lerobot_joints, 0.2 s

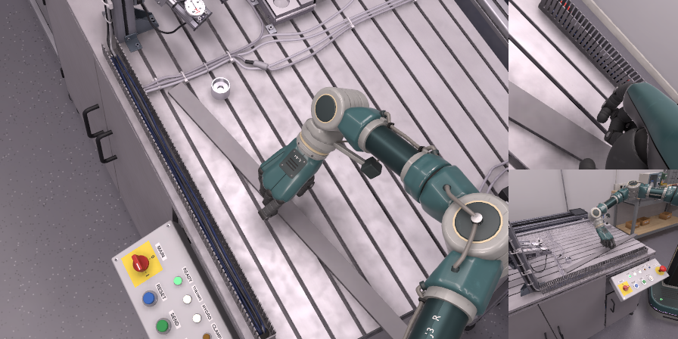R joints 68 107 -91 73 141 -77 -105, 261 -601 21, 0 0 -100, 54 84 0, 28, tips 16 17 107, 16 77 107, 6 43 74, -10 41 66, -22 40 60. Torso joints 579. Camera 215 21 1366, 8 -44 -89, -95 -29 6
{"j1.pos": 67.7, "j2.pos": 107.3, "j3.pos": -90.9, "j4.pos": 73.2, "j5.pos": 141.0, "j6.pos": -76.7, "j7.pos": -104.5, "grip.pos": 29, "thumb_x.pos": 16.1, "thumb_y.pos": 17.3, "thumb_z.pos": 106.5, "index_x.pos": 16.3, "index_y.pos": 76.8, "index_z.pos": 107.4, "middle_x.pos": 6.3, "middle_y.pos": 43.4, "middle_z.pos": 74.4, "ring_x.pos": -10.0, "ring_y.pos": 40.6, "ring_z.pos": 65.7, "little_x.pos": -21.7, "little_y.pos": 39.6, "little_z.pos": 59.5, "t1.pos": 578.9}

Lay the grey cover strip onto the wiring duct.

{"j1.pos": 67.7, "j2.pos": 107.0, "j3.pos": -91.7, "j4.pos": 73.0, "j5.pos": 141.4, "j6.pos": -76.1, "j7.pos": -105.1, "grip.pos": 29, "thumb_x.pos": 16.0, "thumb_y.pos": 17.2, "thumb_z.pos": 106.3, "index_x.pos": 16.0, "index_y.pos": 76.9, "index_z.pos": 107.7, "middle_x.pos": 6.3, "middle_y.pos": 44.0, "middle_z.pos": 74.0, "ring_x.pos": -10.6, "ring_y.pos": 40.1, "ring_z.pos": 65.8, "little_x.pos": -21.4, "little_y.pos": 39.6, "little_z.pos": 59.7, "t1.pos": 578.9}
